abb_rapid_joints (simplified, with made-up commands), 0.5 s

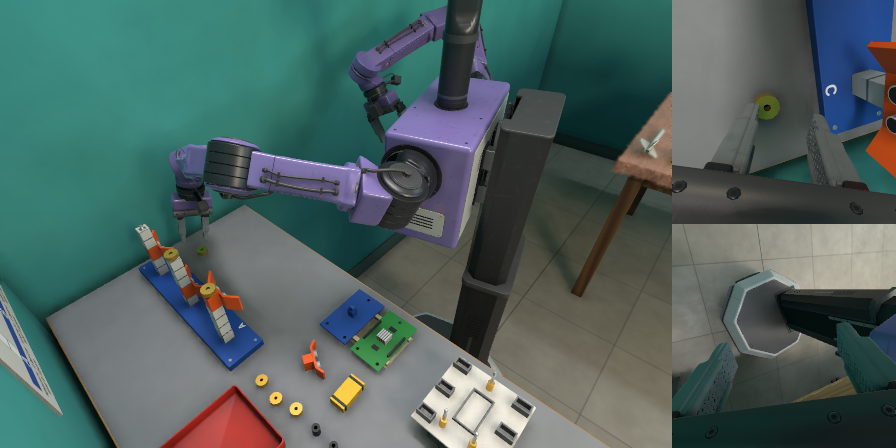R joints 151 59 36 136 -10 -108 10, 255 -222 192, -49 -1 -87, -86 16 48, 94. L joints 112 31 44 74 -52 -81 20, 613 306 70, 6 24 -97, 60 77 22, 46. Torso joints 715. Base. Camera -142 796 758, 40 -65 -64, -87 -49 -6
T_ROB_R: MoveAbsJ [151.2,58.7,35.6,136.2,-9.6,-108.1,9.6], v10, fine, tool0;
T_ROB_R: g_MoveTo 94.0;
T_ROB_L: MoveAbsJ [111.5,31.5,43.7,74.2,-51.8,-80.8,20.0], v10, fine, tool0;
T_ROB_L: g_MoveTo 46.1;
Set_torso [714.7];
Set_base [0.0,0.0,0.0];

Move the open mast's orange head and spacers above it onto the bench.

T_ROB_R: MoveAbsJ [151.1,58.7,35.7,136.2,-9.6,-107.9,9.6], v10, fine, tool0;
T_ROB_L: MoveAbsJ [115.4,24.2,40.1,79.0,-65.3,-95.9,-2.5], v100, fine, tool0;
